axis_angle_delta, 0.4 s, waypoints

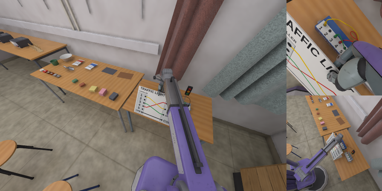R 637 302 246, -56 -4 -83, 81 18 -55, 0, tips 15 41 122, 21 54 121, 3 51 123, -12 48 119, -28 50 106. Base. Head 23 49. Camera 29 203 908, 61 26 -75, 39 -92 0

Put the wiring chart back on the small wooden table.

position: 1.2 0.0 0.0; thumb: 0.2 3.4 -2.0; index: -0.2 -2.1 -1.0; middle: 0.1 -0.8 -0.4; ring: 0.1 -0.5 -0.2; little: 0.0 0.0 0.0
base: 0.0 0.0 0.0
head: -0.1 0.0
